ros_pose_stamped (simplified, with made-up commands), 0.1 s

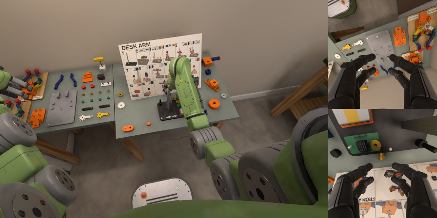R 601 -171 60, 25 -3 -97, 11 99 0, 43, tips 18 -29 147, 18 29 146, -18 29 147, -18 -29 147. L 577 486 246, 16 -6 -99, 34 94 0, 30, tips 18 23 147, 18 -23 146, -18 -22 146, -18 23 147. Base. Camera 99 -11 778, 48 -9 -87, -19 -98 0
right_pose: {position: {x: 0.6008, y: -0.1713, z: 0.0598}, orientation: {x: 0.052, y: 0.990, z: -0.008, w: 0.129}}
right_gripper: {position: 0.0428}
right_thumb: {thumb_x: 0.0183, thumb_y: -0.0295, thumb_z: 0.1468}
right_index: {index_x: 0.0184, index_y: 0.0293, index_z: 0.1465}
right_middle: {middle_x: -0.0184, middle_y: 0.0294, middle_z: 0.1467}
right_ring: {ring_x: -0.0184, ring_y: -0.0293, ring_z: 0.1468}
left_pose: {position: {x: 0.5775, y: 0.4859, z: 0.2460}, orientation: {x: 0.173, y: 0.981, z: -0.014, w: 0.082}}
left_gripper: {position: 0.0304}
left_thumb: {thumb_x: 0.0182, thumb_y: 0.0230, thumb_z: 0.1470}
left_index: {index_x: 0.0184, index_y: -0.0233, index_z: 0.1465}
left_middle: {middle_x: -0.0184, middle_y: -0.0225, middle_z: 0.1465}
left_ring: {ring_x: -0.0184, ring_y: 0.0225, ring_z: 0.1467}
base: {forward: 0.0000, left: 0.0000, turn_left: 0.000}

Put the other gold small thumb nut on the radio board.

right_pose: {position: {x: 0.5997, y: -0.1710, z: 0.0501}, orientation: {x: 0.053, y: 0.990, z: -0.008, w: 0.129}}
right_gripper: {position: 0.0429}
right_thumb: {thumb_x: 0.0183, thumb_y: -0.0299, thumb_z: 0.1470}
right_index: {index_x: 0.0184, index_y: 0.0299, index_z: 0.1468}
right_middle: {middle_x: -0.0184, middle_y: 0.0299, middle_z: 0.1467}
right_ring: {ring_x: -0.0184, ring_y: -0.0300, ring_z: 0.1468}
left_pose: {position: {x: 0.5775, y: 0.4859, z: 0.2462}, orientation: {x: 0.173, y: 0.981, z: -0.014, w: 0.083}}
left_gripper: {position: 0.0306}
left_thumb: {thumb_x: 0.0182, thumb_y: 0.0231, thumb_z: 0.1470}
left_index: {index_x: 0.0184, index_y: -0.0239, index_z: 0.1465}
left_middle: {middle_x: -0.0184, middle_y: -0.0223, middle_z: 0.1461}
left_ring: {ring_x: -0.0184, ring_y: 0.0222, ring_z: 0.1464}
base: {forward: -0.0001, left: -0.0001, turn_left: 0.000}
